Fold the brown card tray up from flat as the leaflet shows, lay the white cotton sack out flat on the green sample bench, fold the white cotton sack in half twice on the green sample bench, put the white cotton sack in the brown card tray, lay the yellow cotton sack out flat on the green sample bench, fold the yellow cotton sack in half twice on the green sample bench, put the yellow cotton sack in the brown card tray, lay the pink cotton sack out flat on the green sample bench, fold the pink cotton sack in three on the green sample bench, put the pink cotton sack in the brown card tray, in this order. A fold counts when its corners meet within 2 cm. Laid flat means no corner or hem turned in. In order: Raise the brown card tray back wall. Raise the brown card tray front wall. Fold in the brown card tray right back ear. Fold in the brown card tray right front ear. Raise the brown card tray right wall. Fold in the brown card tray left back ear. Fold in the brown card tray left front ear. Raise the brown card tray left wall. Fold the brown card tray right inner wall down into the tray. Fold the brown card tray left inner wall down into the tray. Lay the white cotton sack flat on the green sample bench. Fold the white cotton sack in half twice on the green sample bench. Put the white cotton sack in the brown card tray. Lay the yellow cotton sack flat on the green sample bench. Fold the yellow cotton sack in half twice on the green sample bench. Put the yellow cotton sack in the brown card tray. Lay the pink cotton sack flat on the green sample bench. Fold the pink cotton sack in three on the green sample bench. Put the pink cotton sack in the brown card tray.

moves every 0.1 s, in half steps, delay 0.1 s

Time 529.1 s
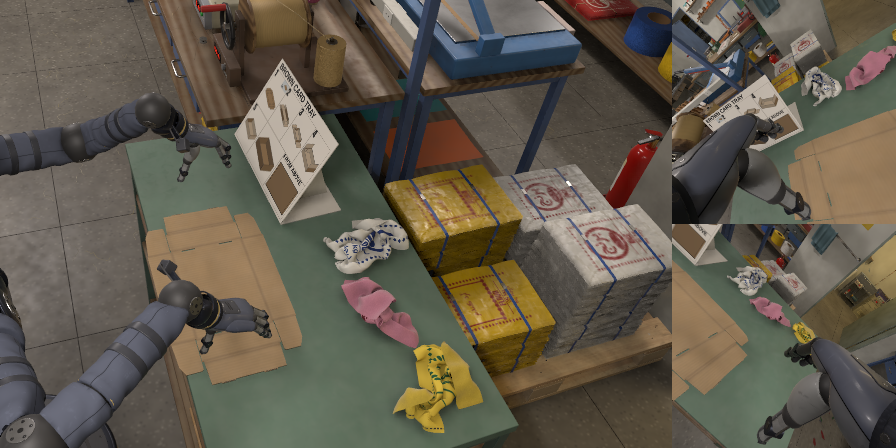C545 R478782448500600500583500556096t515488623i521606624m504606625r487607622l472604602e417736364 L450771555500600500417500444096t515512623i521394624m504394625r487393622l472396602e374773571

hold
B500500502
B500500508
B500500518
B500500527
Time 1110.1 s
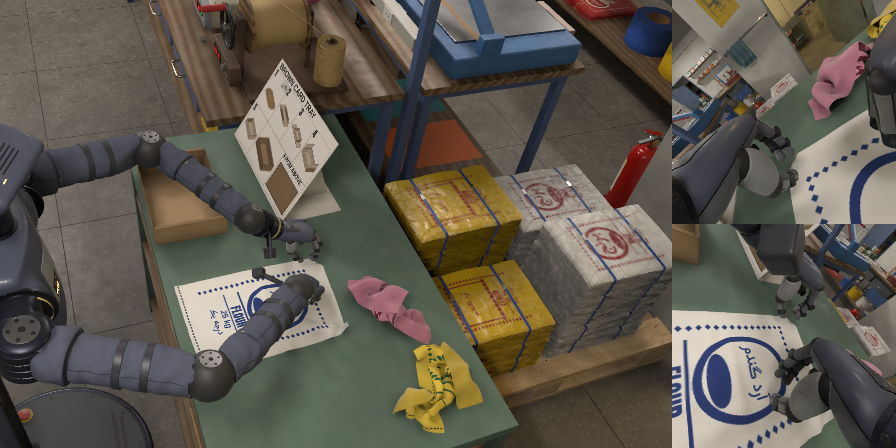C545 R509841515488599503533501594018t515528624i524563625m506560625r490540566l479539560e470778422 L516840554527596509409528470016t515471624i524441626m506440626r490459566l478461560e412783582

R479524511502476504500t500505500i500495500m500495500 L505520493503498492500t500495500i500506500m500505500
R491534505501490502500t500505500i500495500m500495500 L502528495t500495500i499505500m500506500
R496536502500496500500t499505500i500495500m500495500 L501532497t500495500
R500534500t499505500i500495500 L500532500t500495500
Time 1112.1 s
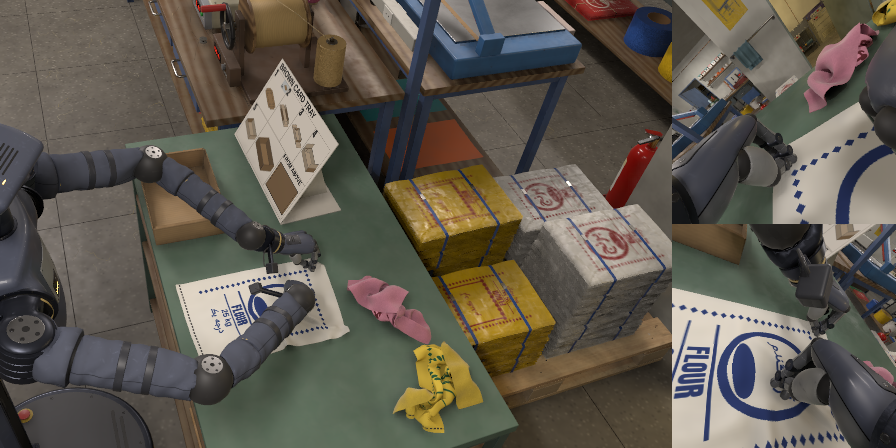C545 R504851517486599502515500599000t515554622i524547625m505538620r490540559l479540554e469787426 L520851556532594512411534468000t515453622i524452624m505453624r490459558l479459552e413791578

Rr500501498 L515506535r499499499
Rr500501498l500501499 L515508535r499499499
Rl500501499 L515508537
Rr499501499 L513504538500500500500r500499499
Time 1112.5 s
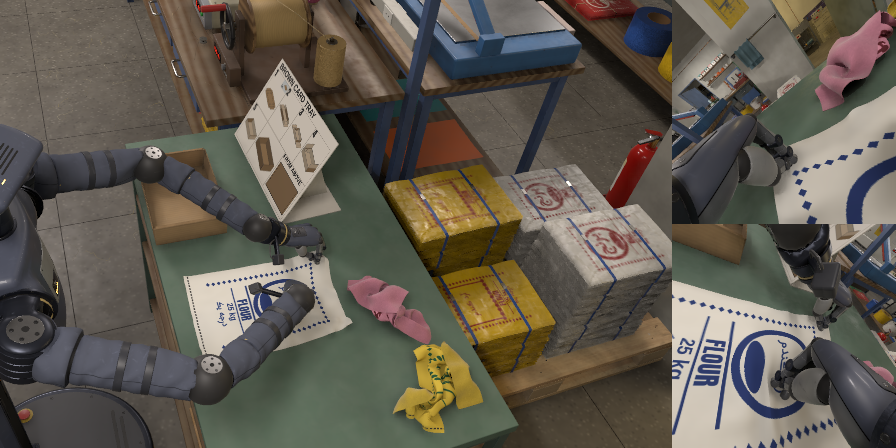C545 R504851517486599502515500599000t515554622i525547625m505538620r490541557l479541552e469787426 L523851564532594511411534469000t515453622i524454624m506453623r490458557l478458551e413791578

Rr499502499 L512502541
L514502540
Rr500501500 L512500532
L507498523
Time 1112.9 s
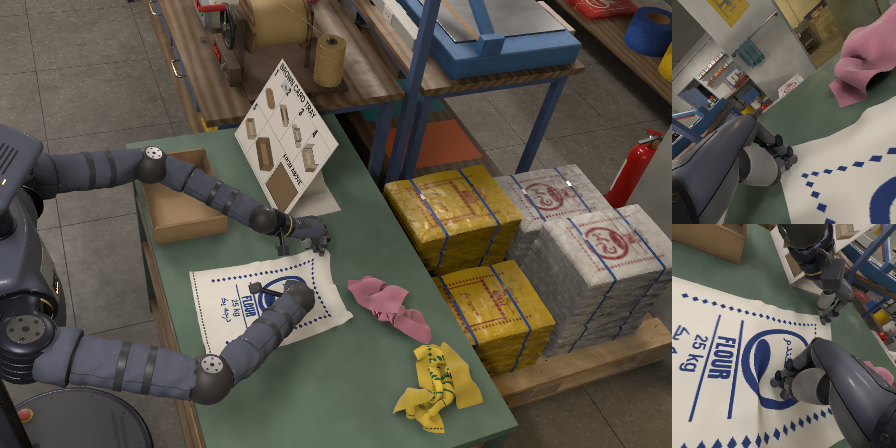C545 R504851517486599502515500599000t515554622i525547625m505538620r490543556l478542551e469787426 L526851571532594511411534469000t515453622i524454624m506453623r490457556l478458551e414791577

L505498513
hold
hold
hold
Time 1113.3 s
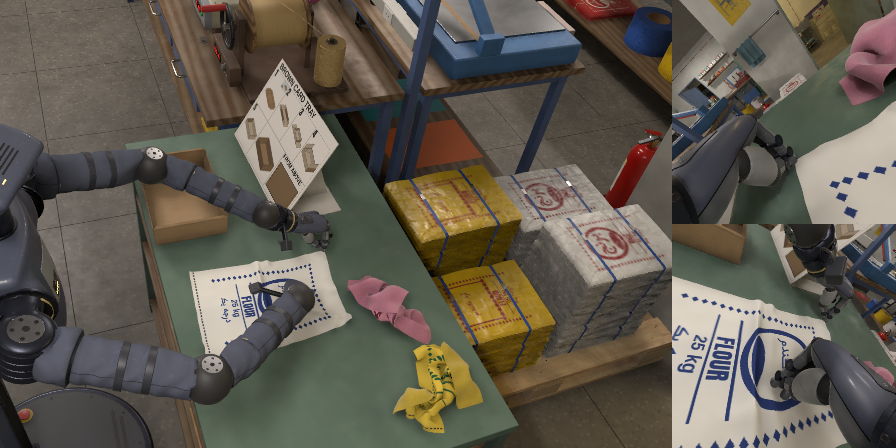C545 R504851517486599502515500599000t515554622i525547625m505538620r490543556l478542551e469787426 L527851575532594511411534469000t515453622i524454624m506453624r490457556l478458551e414791577

R499482498 L500480500
R501460497 L497458499
R500438491499506498500e507456478 L484440495499502503500
R496434479497514499500e505446466 L465436489497504508500e475454544
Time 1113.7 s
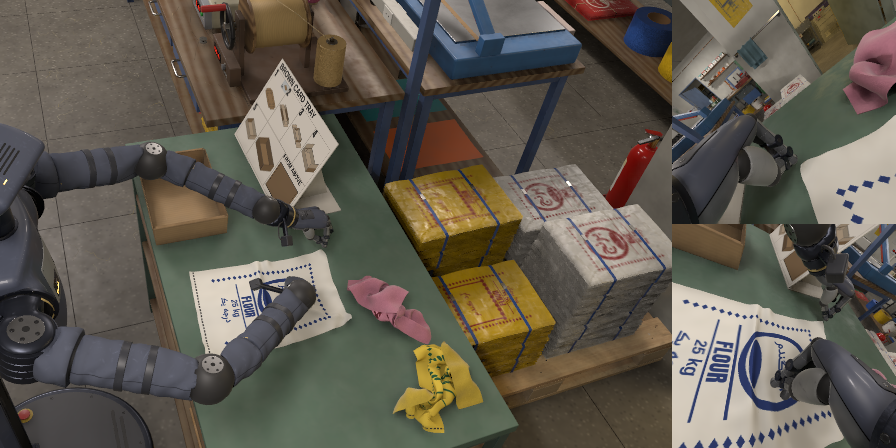C545 R504846517486599502515500599000t515554622i525547625m505538620r490543556l478542551e469785425 L527845574532594511411534469000t515453622i524454624m506453624r490457556l478458551e413789579

R494442462496524500500 L442442483496508513500e470448551
R493454452494532501500t500490503i499503501m501512506r500499503l501499502 L425454476494510519500
R495462446491534500500r500498505l501498505 L417464473494510523500i493516490m498516489
R495462446491534500500t500491502m501511505r500498507l501498506 L417464473494512523500
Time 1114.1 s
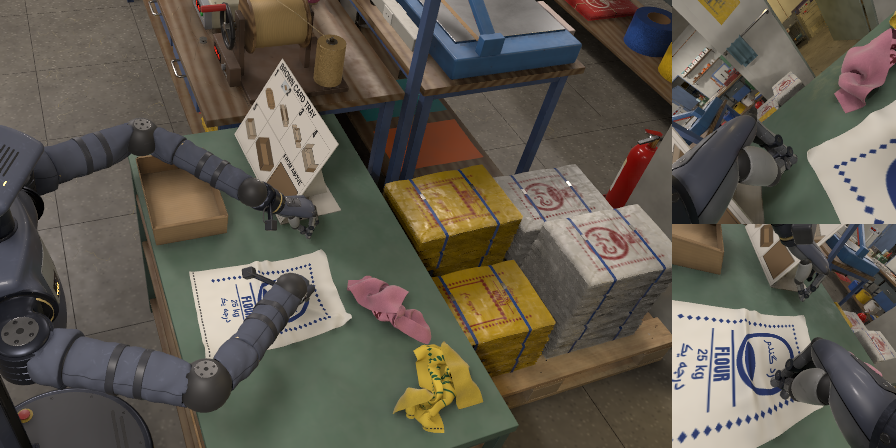C545 R503834508487599501534504594000t515552623i525549625m505539621r490542558l479541552e469774415 L513834570522597507407523473000t515453622i524454624m506453624r490457556l478458551e407779589

R493464447493534499500r500498506l500499505 L415466474493512522500
R493462447493534499500t500494501i499499499r500499504 L414464472491510522500
R495462446491534500500t501504498i498494497m501505502r500500501e484456459 L416464471492510524500e464462525
R495464446491534500500t502512495i497491496m500502501r500501498l500500499e482456464 L416464471494512523500e465462524
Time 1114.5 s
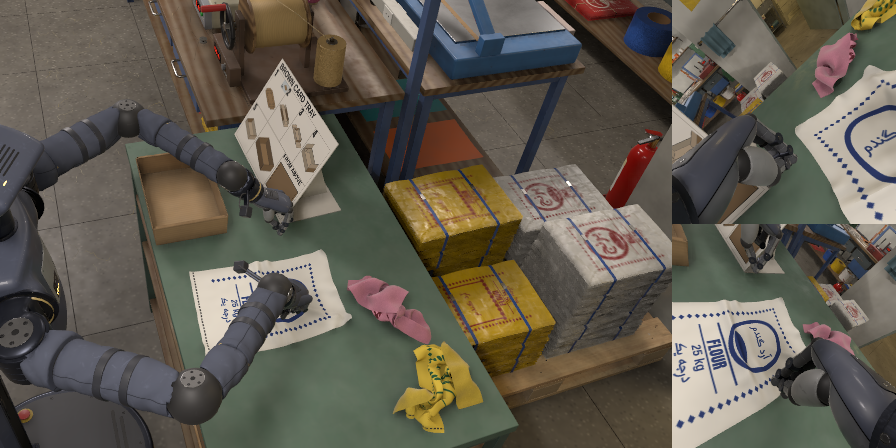C545 R502826496487599499557508582000t515552622i524550625m505540620r490540565l478539558e466765404 L494826564507600501402507480000t515452622i524453624m506453624r490457556l478458551e397773598

R495464446491534500500t503521488i495487493m500497498r500500497l501500498 L417466473493512522500e463470524
R494464449491534500500t503518490i496488494m500498499r500500497l501501498 L419468474493510522500e467476519
R495470460493528499500t503515491i495490495m500499499r500500497l501501498 L433472478494508519500e475478513
R496480471496520500500t504521486i494490495m500494496l500500498 L452480484496506513500
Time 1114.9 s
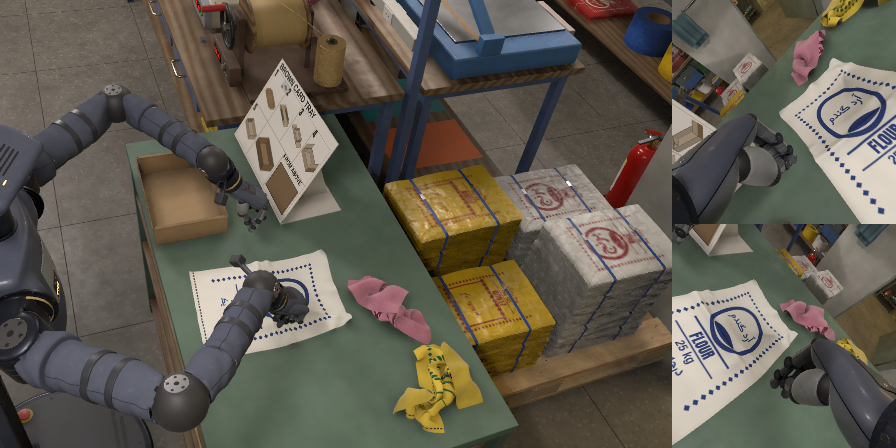C545 R500818485487599496576512564000t515557619i525545623m505540619r490541562l479540556e462756396 L476819558493600497401492487000t515452622i524453624m506453624r490457556l478458551e390766603

R499490485t506526481i494486492m499492494r500500497l500500498 L476490492497504508500
R502496495498502501500t506525482i495484491r500501497l500500498
Rt504520486i495487493m499494496l500501498 L500500500
Rl500501498
